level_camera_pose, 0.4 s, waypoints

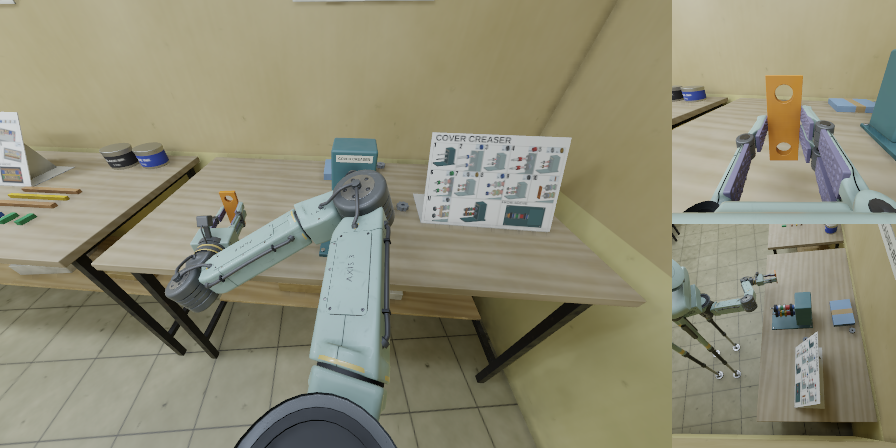R -288 375 494, -7 1 100, 100 0 7, 39. Base. Head -12 40. Camera 509, 0 64 76, 100 0 0
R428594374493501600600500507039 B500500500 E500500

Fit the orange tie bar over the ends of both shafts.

R428594373493500600600500507028 B464464483
